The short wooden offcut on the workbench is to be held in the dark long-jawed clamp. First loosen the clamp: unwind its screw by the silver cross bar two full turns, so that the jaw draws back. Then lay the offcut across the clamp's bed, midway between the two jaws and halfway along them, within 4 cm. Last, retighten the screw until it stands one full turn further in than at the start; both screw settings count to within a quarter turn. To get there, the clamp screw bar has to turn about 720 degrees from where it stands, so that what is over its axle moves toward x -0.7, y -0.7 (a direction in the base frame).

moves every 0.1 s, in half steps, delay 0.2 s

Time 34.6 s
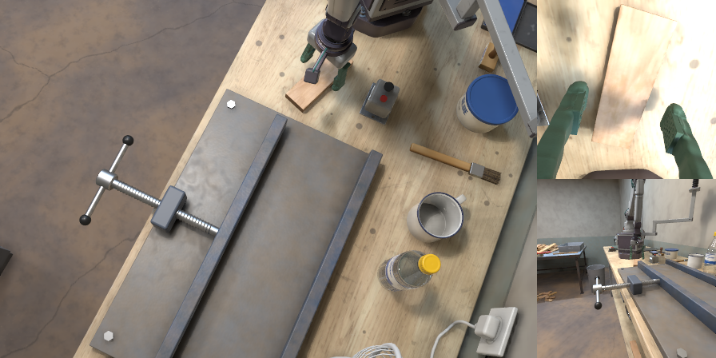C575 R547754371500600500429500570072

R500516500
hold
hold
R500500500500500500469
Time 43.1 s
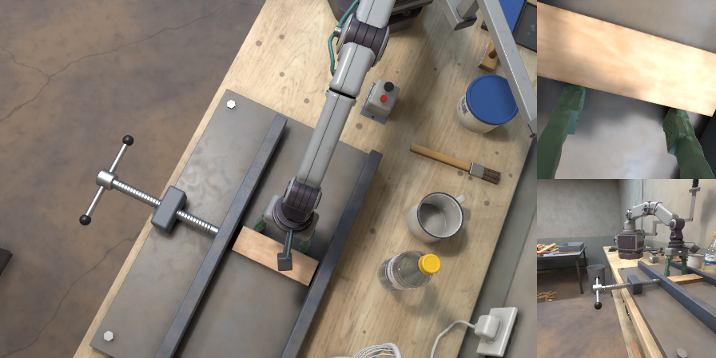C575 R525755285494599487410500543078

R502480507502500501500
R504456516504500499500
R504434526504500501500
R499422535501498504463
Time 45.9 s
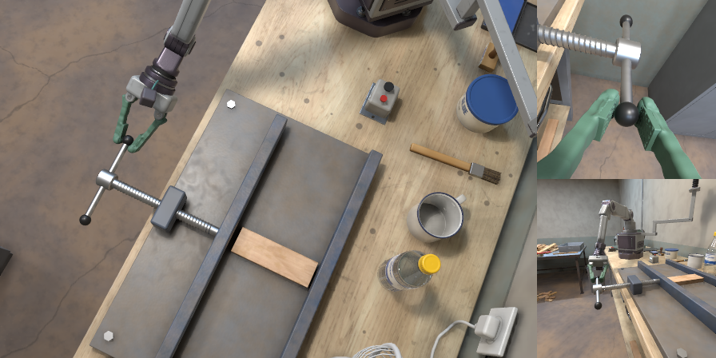C575 R449750329451547427415494553016

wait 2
R499488502498500499500
R500472500496500501500
R496452493493502504500
R492440483490502506500
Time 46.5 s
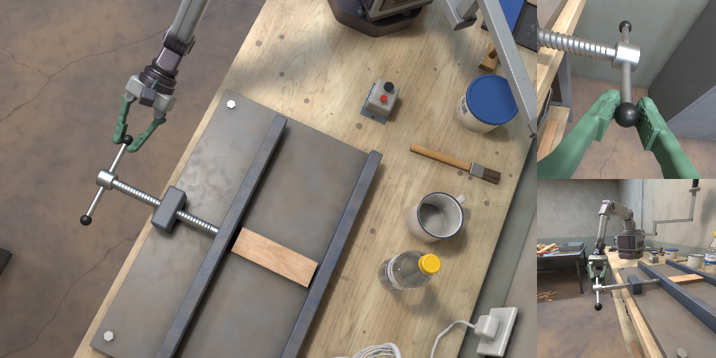C575 R449748329451546426415494552015

R482432464488502507500
R474434448486502507500
R467446429486500507500
R462462422488502505500
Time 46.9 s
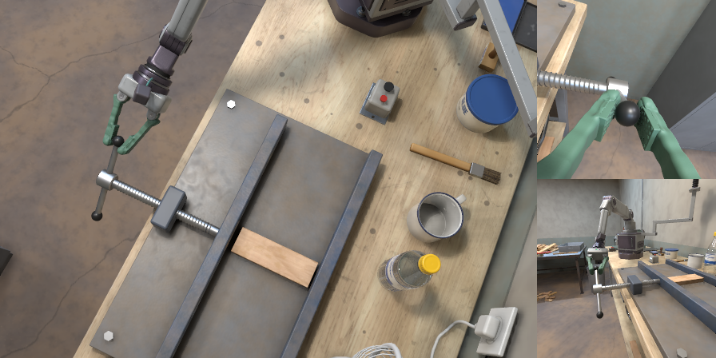C575 R446738323449540424416494554015

R468486432493502504500
R472502441
R477510453
R484514465
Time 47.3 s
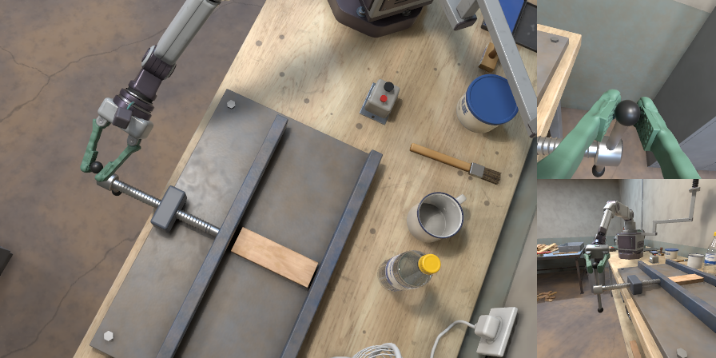C575 R439732308448533421416495554014

R489512479
R495510488
R497508495500502500515
hold
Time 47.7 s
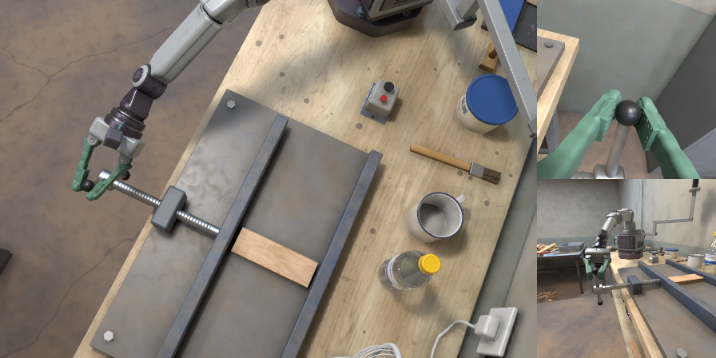C575 R436734302448532421416495554013

hold
hold
R504504507501500498513
R511510521503498497500
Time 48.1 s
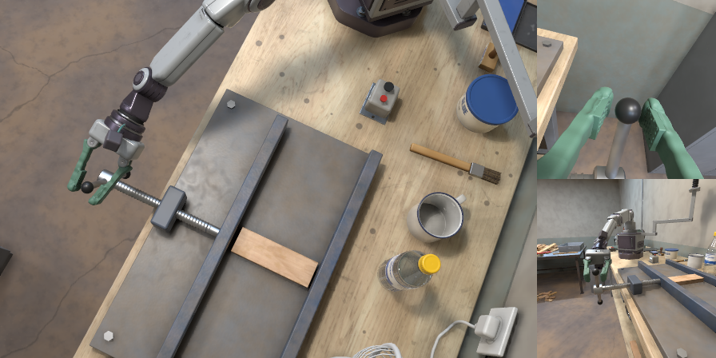C575 R436735301447532422416495554028

R516514533505498497500
R521522547507500498500
R527536563510500494500
R532552566512500493500
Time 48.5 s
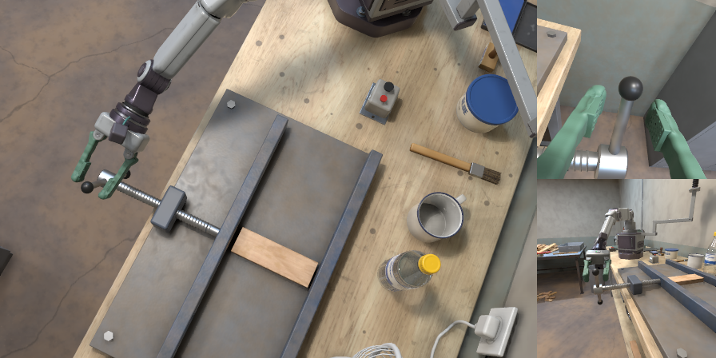C575 R438737306448535422416495554041

R529572557514498493500
R519590538514498493500
R508602517514498493500
R501598498512500493500
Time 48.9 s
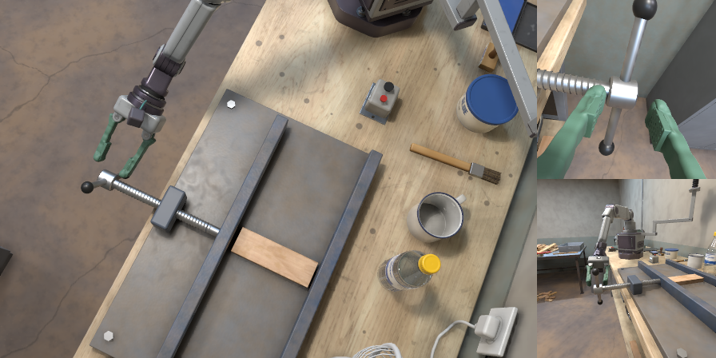C575 R444750319450545426415494553041

R498578491510500494500
R496552491507500496500
R497524495504500499500
hold
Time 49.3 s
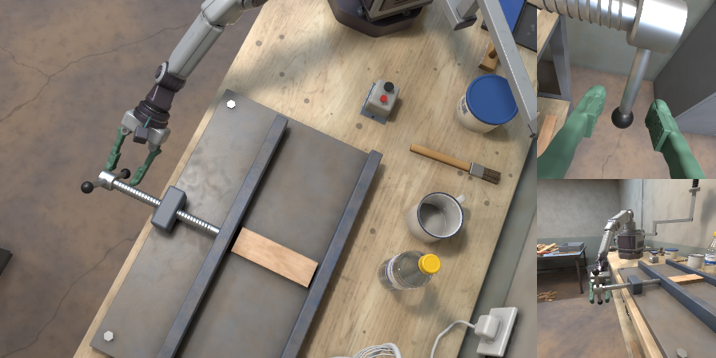C575 R445769319453553429415494552041

hold
R500500500500500500469
hold
hold
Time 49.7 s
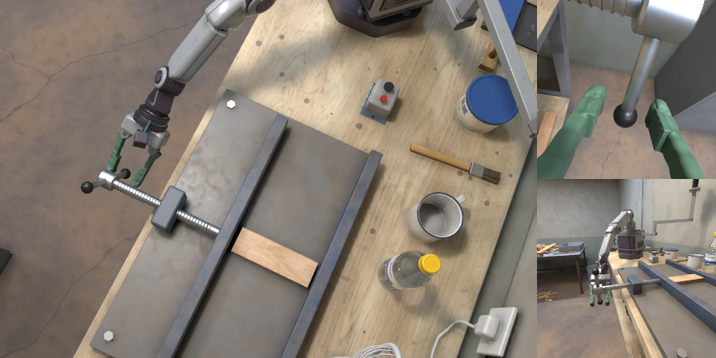C575 R444771319453554430415493552041

hold
hold
hold
R501498504500500500492
R507492514
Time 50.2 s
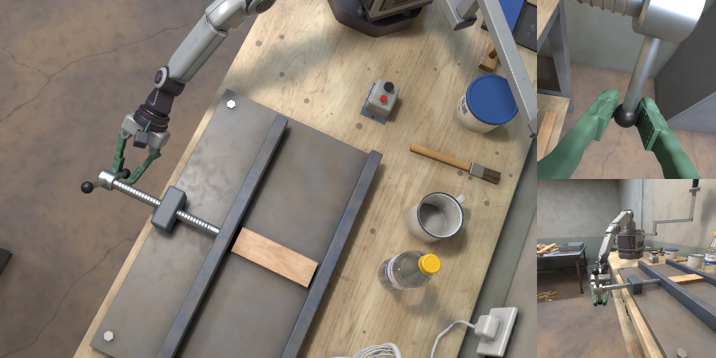C575 R444771319453554430415494552017

R512482526
R516468533
R517458538498500501500
R516436533493502502500
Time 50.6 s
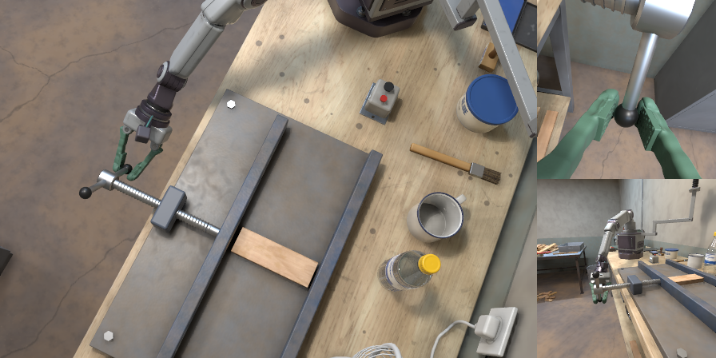C575 R446769322453554430415494552017

R515416531491500504500
R507406512488500505500
R498406493486500507500
R487410472482502506500
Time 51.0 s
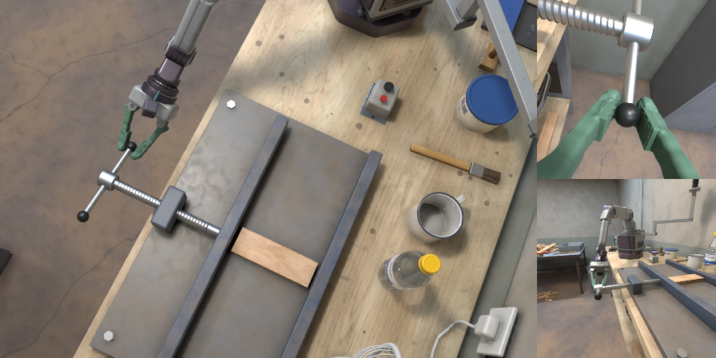C575 R449756329451550428415493552015

R479418453482500506500
R470432434483500508500
R461450418486500507500
R464474423491500504500
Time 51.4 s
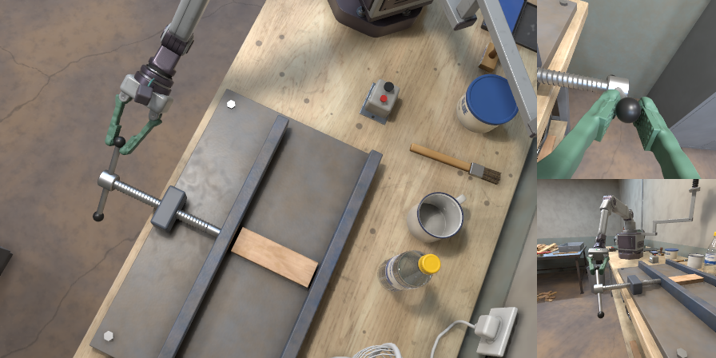C575 R447738323449540424416495554015

R470494434493500502500
R474506448
R480510458
R487510472
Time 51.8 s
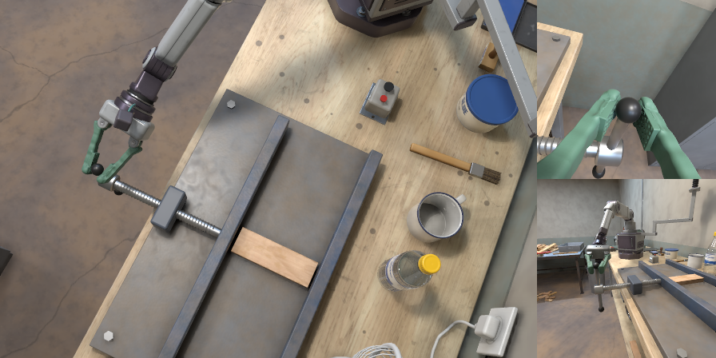C575 R440732308448534421416495554014

R492506483
R496502493500502500514
R497500497
hold
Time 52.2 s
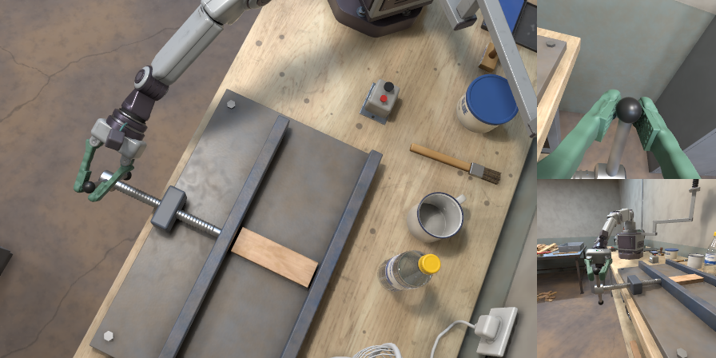C575 R437734301448533421416496554014

hold
R505504505500500500513
R511512521502498499500
R517516538505498497500
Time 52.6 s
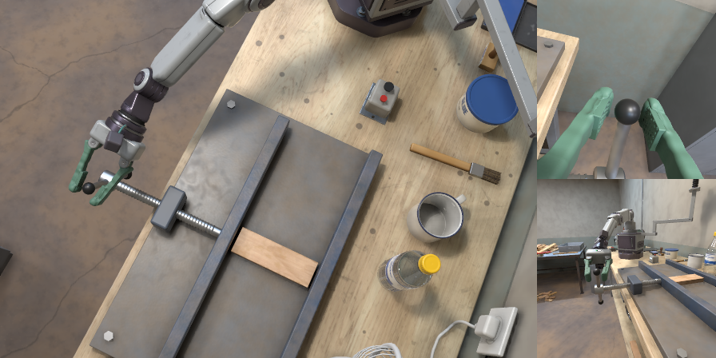C575 R436734301447533422416496554028

R525526554507500496500
R530540566512500495500
R532558566514500493500
R529578557514498493500
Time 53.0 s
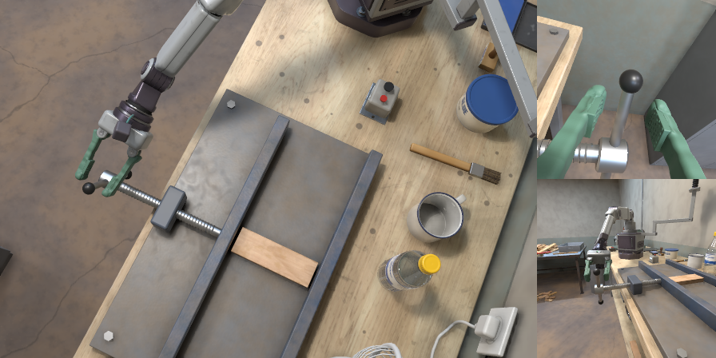C575 R440738308448536422416495554041

R517596538514498493500
R507604512514498493500
R499592496512500493500
R496574491510500494500
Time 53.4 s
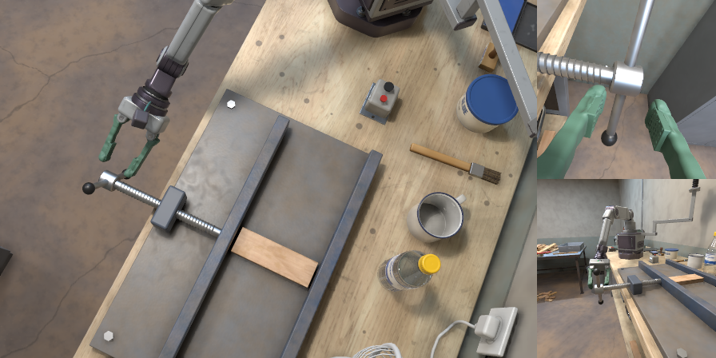C575 R446754320451546426415494553041

R496546493507500498500
R499520496
hold
hold
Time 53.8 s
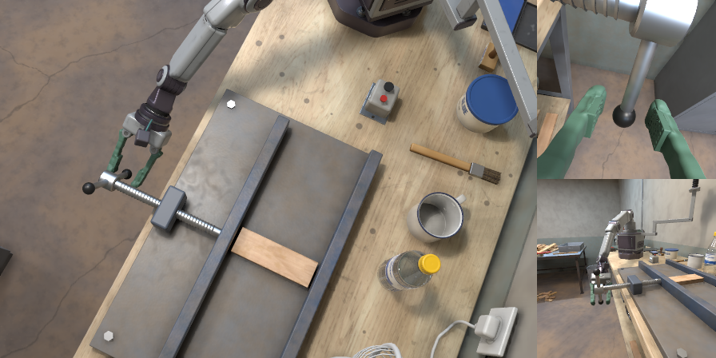C575 R445770319453553430415493552041

R500500500500500500469
hold
hold
hold
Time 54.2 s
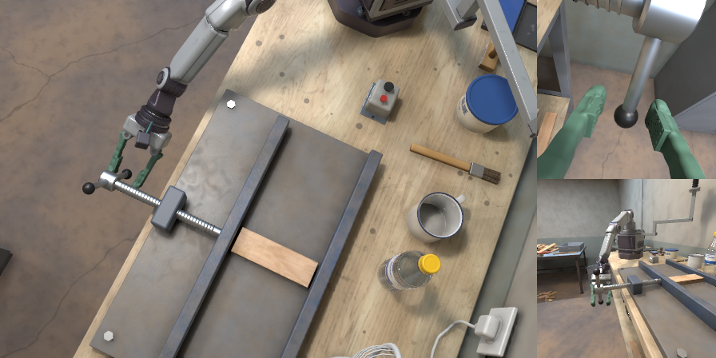C575 R445771318453553430415493552040

hold
hold
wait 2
R505492512
R510484523
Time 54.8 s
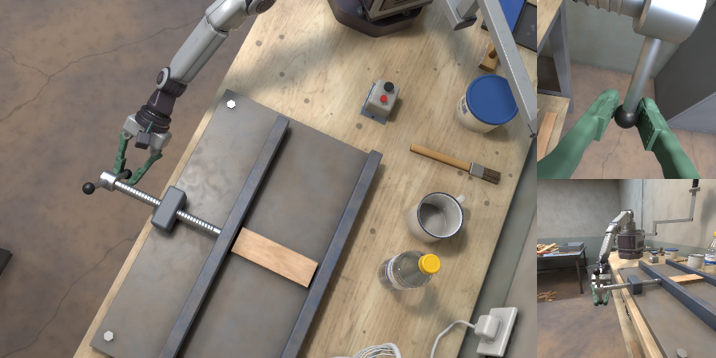C575 R445771318453553430415493552017

R514470533498500499500
R517458538498500499504
R517440538495500503500
R516420533491502504504
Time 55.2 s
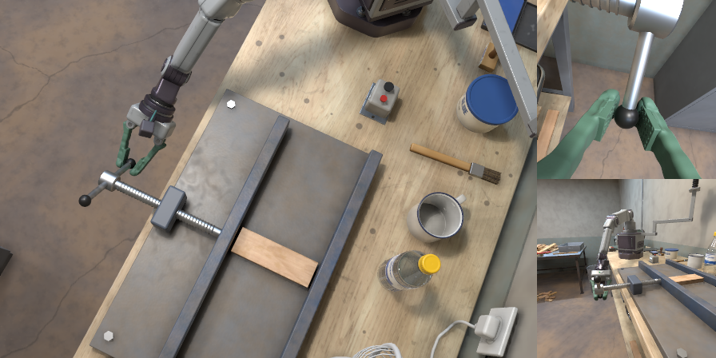C575 R448766324453553429415494552016

R510406517488500505500
R501406498486500507500
R490412477484502506500
R480418458484502506500
